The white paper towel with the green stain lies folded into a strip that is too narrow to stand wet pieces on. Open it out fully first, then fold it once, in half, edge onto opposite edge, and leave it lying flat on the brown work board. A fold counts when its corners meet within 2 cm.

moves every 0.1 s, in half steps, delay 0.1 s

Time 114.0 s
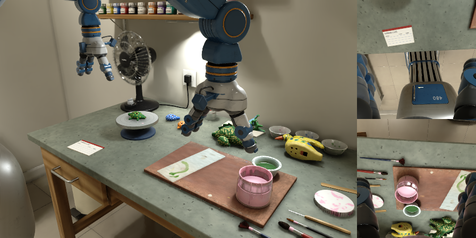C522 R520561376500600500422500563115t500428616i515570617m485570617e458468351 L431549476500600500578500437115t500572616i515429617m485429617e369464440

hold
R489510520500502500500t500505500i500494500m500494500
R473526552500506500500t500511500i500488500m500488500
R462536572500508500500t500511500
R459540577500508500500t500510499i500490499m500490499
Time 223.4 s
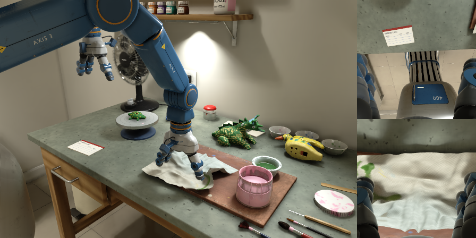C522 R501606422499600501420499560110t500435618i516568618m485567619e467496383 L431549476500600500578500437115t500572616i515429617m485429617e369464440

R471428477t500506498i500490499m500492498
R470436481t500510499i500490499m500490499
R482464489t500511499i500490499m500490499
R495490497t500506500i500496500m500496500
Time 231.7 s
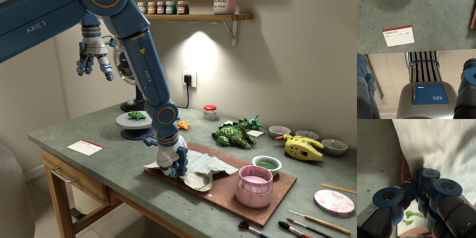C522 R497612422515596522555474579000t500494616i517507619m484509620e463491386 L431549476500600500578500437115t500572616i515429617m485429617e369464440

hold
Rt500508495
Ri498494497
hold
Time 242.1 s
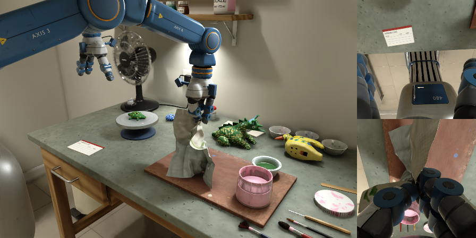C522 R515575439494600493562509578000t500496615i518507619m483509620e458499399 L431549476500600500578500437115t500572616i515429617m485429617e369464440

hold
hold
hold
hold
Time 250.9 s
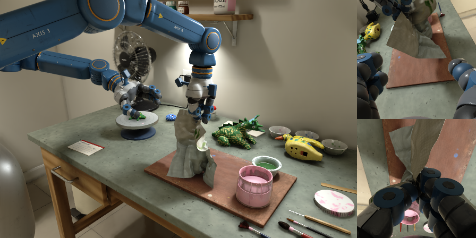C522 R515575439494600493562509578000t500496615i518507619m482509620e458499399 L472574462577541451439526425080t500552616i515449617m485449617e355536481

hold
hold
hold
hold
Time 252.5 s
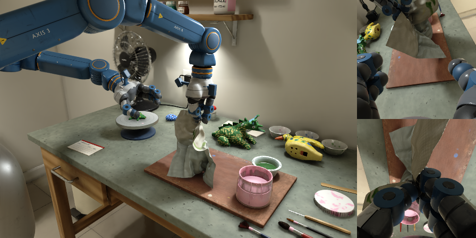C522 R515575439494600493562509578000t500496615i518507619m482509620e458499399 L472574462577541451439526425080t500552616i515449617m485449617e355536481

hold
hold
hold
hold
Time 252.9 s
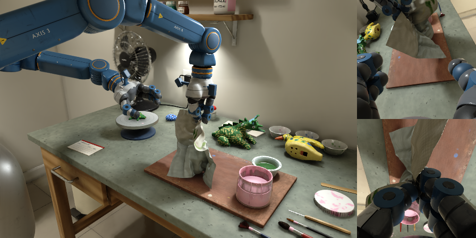C522 R515575439494600493562509578000t500496615i518507619m482509620e458499399 L472574462577541451439526425080t500552616i515449617m485449617e355536481

R492480489504500497500 L492484491498500502500t500495500i500504500m500504500
R484462479505500495500e474434489 L487468484495500505500i500505500m500505500e487476506
R479452473505500495500e470428483 L482458481495500505500
R479454475505500495500 L482460481495500505500t500495500i500504500m500504500
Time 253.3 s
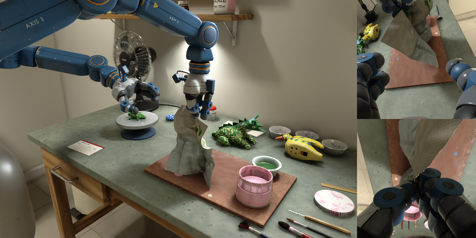C522 R513570436497600496563505578000t500496615i518507619m482509620e455492397 L471569459576541450439522424074t500549616i515452617m485452617e354533482

R481458475505500495500 L487462482495500505500t500499500i500502500m500502500
R479460473506500497500 L488466480495500505500
R474462470506500497500 L486470478492500503500
R472468467504500497500 L484474479492500503500
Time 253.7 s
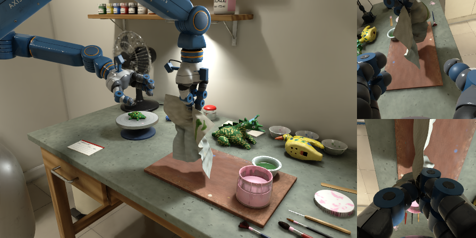C522 R508561431500600500563500578000t500496615i518507619m482509620e449478391 L468561455575542449438517423070t500547616i515454617m485454617e351525483

R471472465504500497500 L486478478495500505500
R473472464504500497500 L488480478495500505500
R471472465504500497500 L486482476495502505500
R472474467 L486482478494500503500
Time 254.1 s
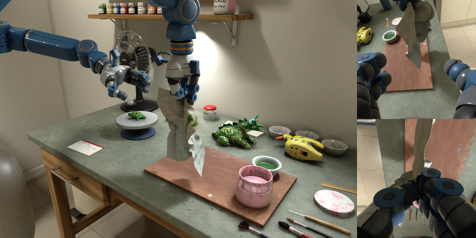C522 R502554423502600503563496578000t500496615i518507619m482509620e444467383 L465557451574542447438511423070t500547616i515454617m485454617e349520483

R482484479502500498500 L491488485496500503500
hold
R502500500
R502500500498500502500
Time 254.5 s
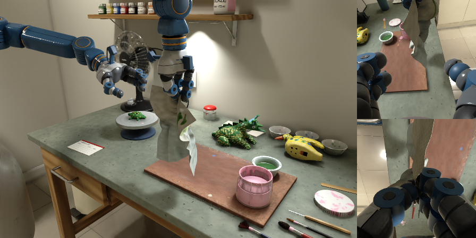C522 R499552419504600505562494578000t500496615i518507619m482509620e440462378 L463555448573542446437509423070t500547616i515454617m485454617e348517483

hold
hold
hold
hold
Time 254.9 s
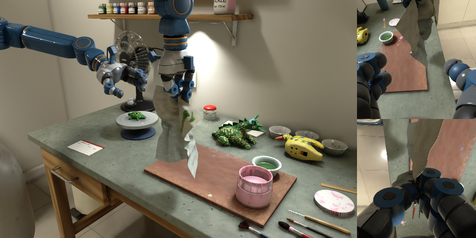C522 R499552419503600504563495578000t500496615i518507619m482509620e441462378 L463555448573542446437509423070t500547616i515454617m485454617e348517483

hold
hold
hold
hold
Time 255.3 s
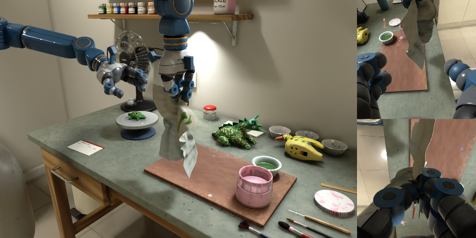C522 R499552419503600504563495578000t500496615i518507619m482509620e441462378 L463555448573542446437509423070t500547616i515454617m485454617e348517483

hold
hold
hold
hold
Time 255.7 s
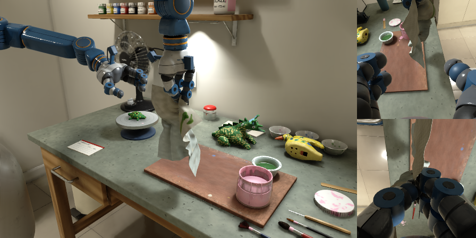C522 R499552419503600504563495578000t500496615i518507619m482509620e441462378 L463555448573542446437509423070t500547616i515454617m485454617e348517483

hold
hold
hold
hold
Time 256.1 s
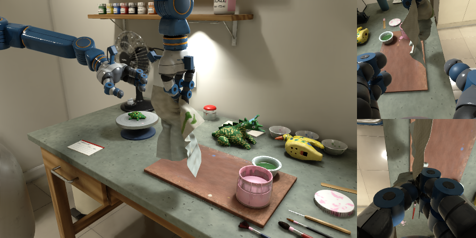C522 R499552419503600504563495578000t500496615i518507619m482509620e441462378 L463555448573542446437509423070t500547616i515454617m485454617e348517483

hold
hold
hold
hold
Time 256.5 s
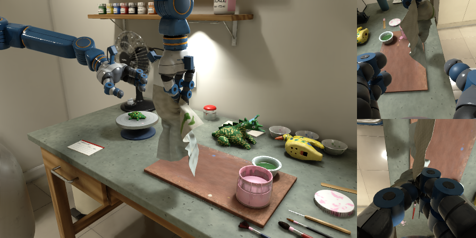C522 R499552419503600504563495578000t500496615i518507619m482509620e441462378 L463555448573542446437509423070t500547616i515454617m485454617e348517483

hold
hold
hold
hold
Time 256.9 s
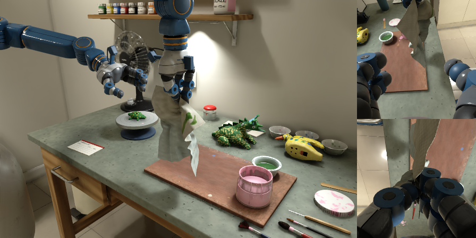C522 R499552419503600504563495578000t500496615i518507619m482509620e441462378 L463555448573542446437509423070t500547616i515454617m485454617e348517483

hold
hold
hold
hold
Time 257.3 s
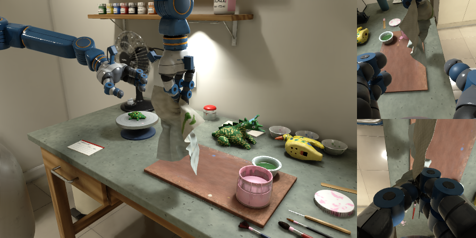C522 R499552419503600504563495578000t500496615i518507619m482509620e441462378 L463555448573542446437509423070t500547616i515454617m485454617e348517483

hold
hold
hold
hold
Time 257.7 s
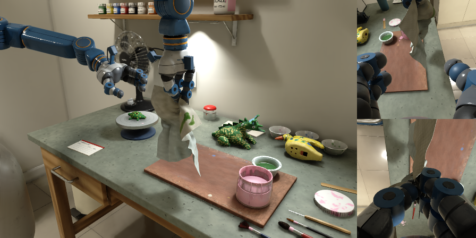C522 R499552419503600504563495578000t500496615i518507619m482509620e441462378 L463555448573542446437509423070t500547616i515454617m485454617e348517483

hold
hold
hold
hold
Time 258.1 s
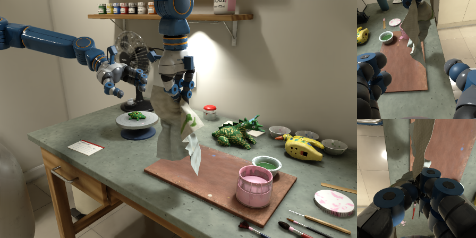C522 R499552419503600504563495578000t500496615i518507619m482509620e441462378 L463555448573542446437509423070t500547616i515454617m485454617e348517483

hold
hold
hold
hold
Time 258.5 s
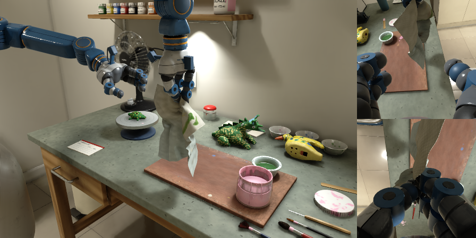C522 R499552419503600504563495578000t500496615i518507619m482509620e441462378 L463555448573542446437509423070t500547616i515454617m485454617e348517483

hold
hold
hold
hold
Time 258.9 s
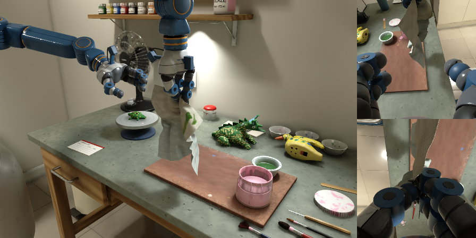C522 R499552419503600504563495578000t500496615i518507619m482509620e441462378 L463555448573542446437509423070t500547616i515454617m485454617e348517483

hold
L522486496502510498500t500497500i500503500m500503500
L546474494503522495500t500492500i500508500m500508500
L554472494505526495500t500488500i500512500m500512500
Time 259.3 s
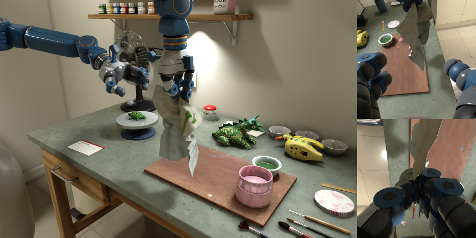C522 R499552419503600504563495578000t500496615i518507619m482509620e441462378 L466553448570542442433510426068t500546616i515455617m485455617e350518482

L550478493505524495500t500497500i500502500m500502500
L540486487504516497500t500490498i500508499m500508499
L531498480500508500500t500497500i500504500m500504500
L526506477500502500500t500495500i500505500m500505500
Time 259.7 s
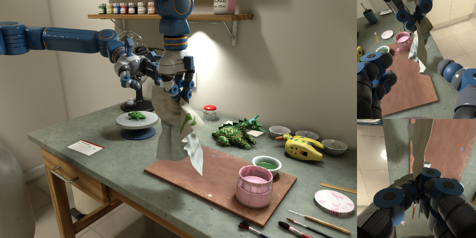C522 R499552419503600504563495578000t500496615i518507619m482509620e441462378 L477549446562542433423514437051t500537615i515463617m485463617e365521478

L524512477t500496501i500505500m500505500e523516490
L520514478t500496499i500503499m500503499e517514491
R498500500 L518514476t500488496i500510497m500510497
L512508486t500499500i500501500m500501500
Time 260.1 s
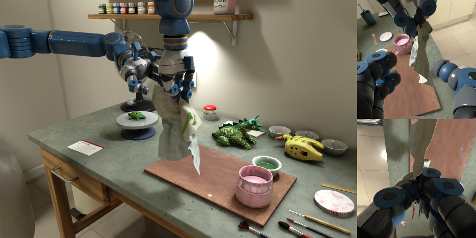C522 R499552420503600504563495578000t500496615i518507619m482509620e441462378 L482552441561542433423514438042t500532615i515468617m485468617e371523475

Lt500494498i500505499m500505499
Lt500504502i500498501m500498501
hold
Li500498501m500498501
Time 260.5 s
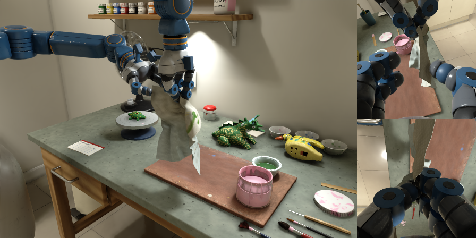C522 R499552420503600504563495578000t500496615i518507619m482509620e441462378 L483553440562542433423514438035t500529615i515471616m485471616e372524474

hold
hold
hold
hold
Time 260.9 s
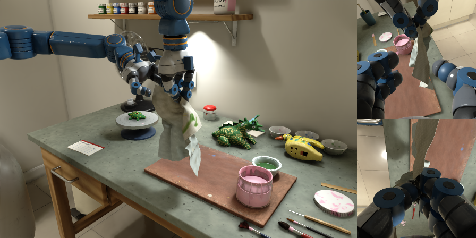C522 R499552420503600504563495578000t500496615i518507619m482509620e441462378 L483553440562542433423514438039t500531616i515470617m485470617e372524474

L503504495t500498500i500501500m500501500
L504508491t500495500i500505500m500505500
L504510491
L504510491t500495500
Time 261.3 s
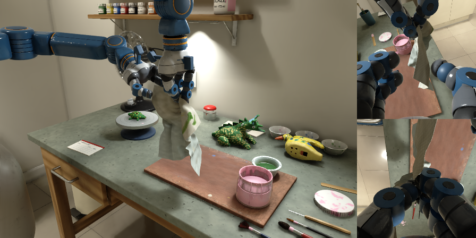C522 R499552420503600504563495578000t500496615i518507619m482509620e441462378 L483554439562542433423514438035t500529616i515471617m485471617e373524474

Lt500495500i500505500m500505500
Lt500495500i500505500m500505500
Lt500495500i500505500m500505500
Lt500495500i500505500m500505500
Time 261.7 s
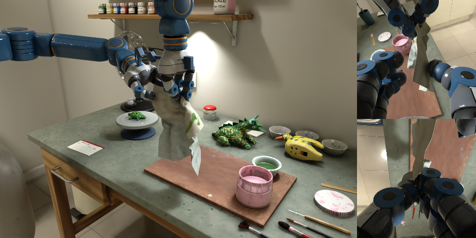C522 R499552420503600504563495578000t500496615i518507619m482509620e441462378 L484555438562542433423514438025t500524616i515476617m485476617e373525473

Lt500495500i500505500m500505500
Lt500495500i500505500m500505500
Lt500495500i500505500m500505500
Lt500495500i500505500m500505500
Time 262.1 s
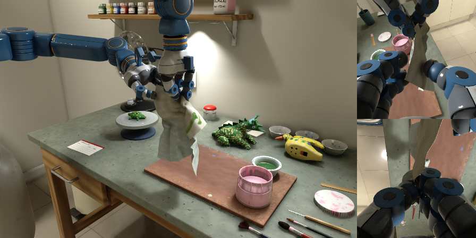C522 R499552420503600504563495578000t500496615i518507619m482509620e441462378 L484555438562542433423514438015t500519616i515481618m485481618e373525473

Lt500495500i500506500m500506500
Lt500494500i500507503m500507503
Lt500494500i500507502m500507502
Lt500494500i500508500m500508500
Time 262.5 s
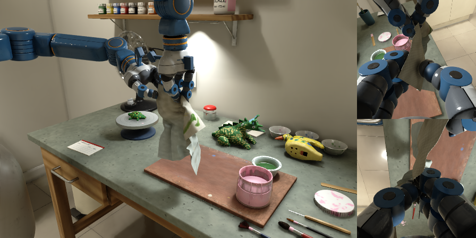C522 R499552420503600504563495578000t500496615i518507619m482509620e441462378 L484555438562542433423514438005t500513616i515486621m485486621e373525473

Lt500494499i500508497m500508497
Lt500494500
hold
Lt500496499
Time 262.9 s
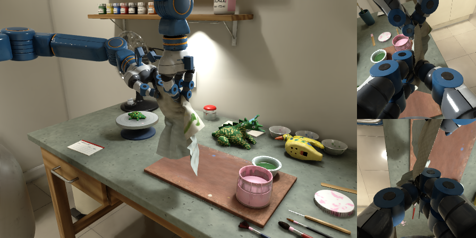C522 R499552420503600504563495578000t500496615i518507619m482509620e441462378 L484555438562542433423514438000t500507617i516492619m485492619e373525473

hold
hold
Lt500496498i499499500m501499500
Lt500493496i499502499m501502499
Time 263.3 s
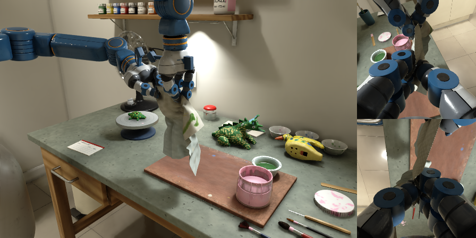C522 R499552420503600504563495578000t500496615i518507619m482509620e441462378 L484555438562542433423514438000t500507617i516492620m484492619e373525473

Lt500490494i499505498m501505498
Lt500490494i499507497m501506497
hold
hold
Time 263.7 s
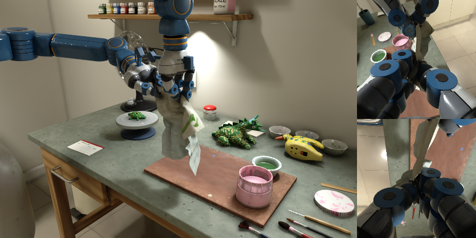C522 R499552420503600504563495578000t500496615i518507619m482509620e441462378 L484555438562542433423514438000t500505616i516491620m484491620e373525473

Lm501507497
hold
hold
hold
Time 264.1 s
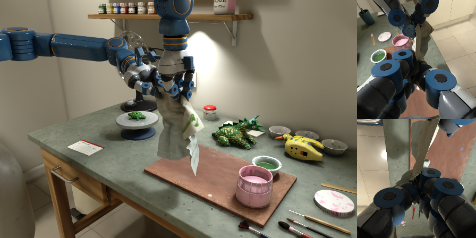C522 R499552420503600504563495578000t500496615i518507619m482509620e441462378 L484555438562542433423514438000t500504616i516491620m484491620e373525473

hold
hold
hold
hold
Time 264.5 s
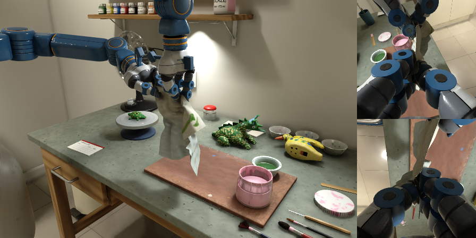C522 R499552420503600504563495578000t500496615i518507619m482509620e441462378 L484555438562542433423514438000t500504616i516491620m484492620e373525473

hold
hold
hold
hold
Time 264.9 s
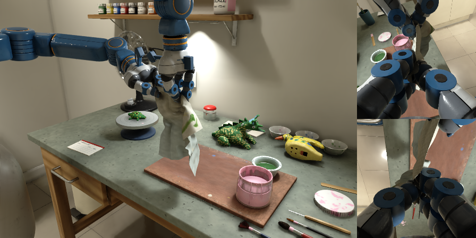C522 R499552420503600504563495578000t500496615i518507619m482509620e441462378 L484555438562542433423514438000t500504616i516491620m484492620e373525473

hold
hold
hold
hold
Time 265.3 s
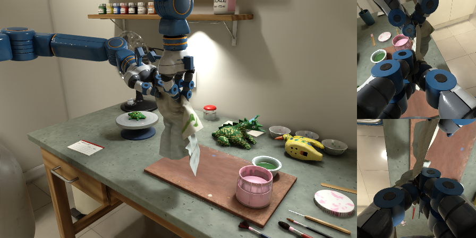C522 R499552420503600504563495578000t500496615i518507619m482509620e441462378 L484555438562542433423514438000t500504616i516491620m484492620e373525473

hold
hold
hold
hold
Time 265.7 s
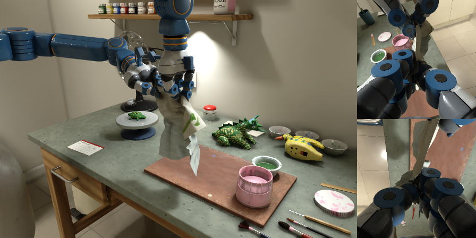C522 R499552420503600504563495578000t500496615i518507619m482509620e441462378 L484555438562542433423514438000t500504616i516491620m484492620e373525473

hold
hold
hold
hold
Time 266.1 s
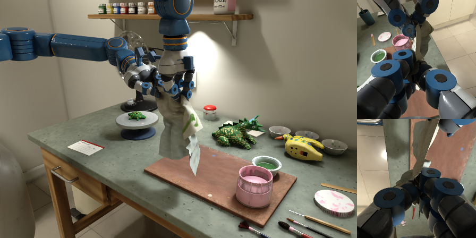C522 R499552420503600504563495578000t500496615i518507619m482509620e441462378 L484555438562542433423514438000t500504616i516491620m484492620e373525473

hold
hold
hold
hold
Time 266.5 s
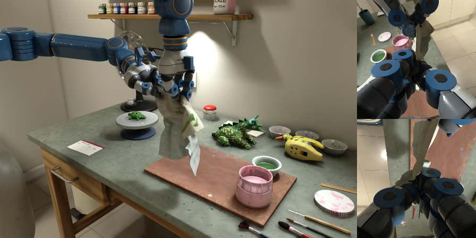C522 R499552420503600504563495578000t500496615i518507619m482509620e441462378 L484555438562542433423514438000t500504616i516491620m484492620e373525473

hold
hold
hold
R500498498 L500496498
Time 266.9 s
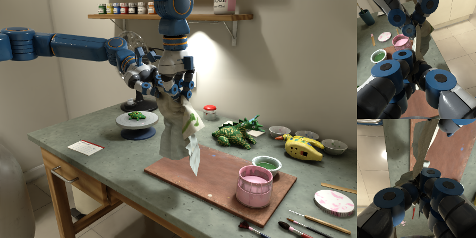C522 R499552420503600504563495578000t500496615i518507619m482509620e441462378 L484555438562542433423514438000t500504616i516491620m484492620e373525473

R500494498502500500500 L500490498502500500500
R497488496508500509500 L499478496509498506500
R497484496515498518500 L501468492519494513500
R499480494518498521500 L502460487523494516500
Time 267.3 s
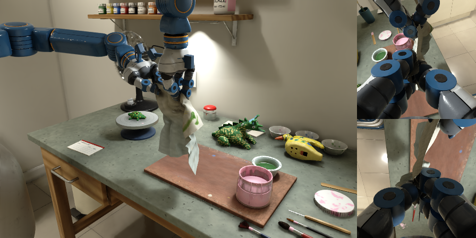C522 R499550419499600508563495578000t500496615i518507619m482509620e441462376 L484552438561547436423514437000t500504616i516491620m484492620e374521473

R499478494518498521500 L500456488523494516500
R497476496520498521500 L500454490523494516500
R497474496520498521500 L501456492523494516500
R499476494520498521500 L500454490523494516500
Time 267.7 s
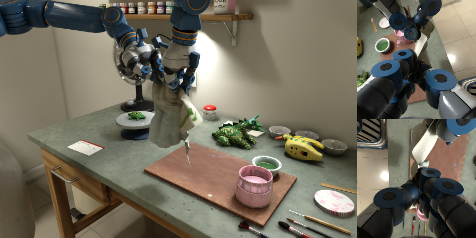C522 R498545418483596522562493578000t500496615i518507619m482509620e446463370 L484542435557564449424516436000t500504616i516491620m484492620e376503467

R499478494518498521500 L500454490523494516500
R497478494518498521500 L500454490523494516500
R497478496518498521500 L502454489523494516500
R497478496518498521500 L502454489523494516500
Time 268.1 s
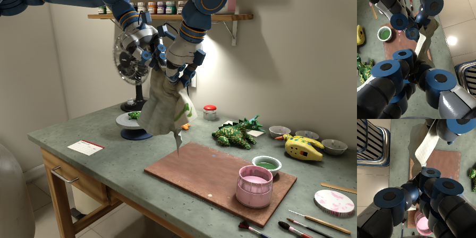C522 R498540417468588535562492578000t500496615i518507619m482509620e451465366 L484533433550579464425518436000t500504616i516491620m484492620e379489457

R499478494518498521500 L502456487523494516500
R499478494520498521500 L500456490523494516500
R497478494518498521500 L500458490521494514500
R498486498510498512500 L501472494514496510500
